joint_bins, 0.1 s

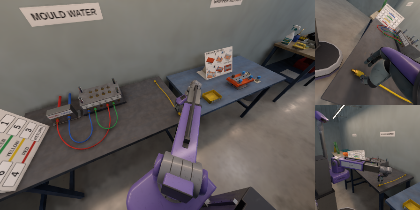R joints 56 83 152 27 -112 -123, 396 -397 60, -11 7 -99, 29 96 3, 35, tips 15 23 122, 23 73 123, 6 73 123, -9 31 78, -19 32 71. Torso joints 710. Base. Camera 18 122 808, 53 -40 -75, -60 -80 0

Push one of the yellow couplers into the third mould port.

126 124 134 125 129 121 98 128 128 128 128 128 128 128 128 128 128 128 128 128 128 128 128 128 128 128
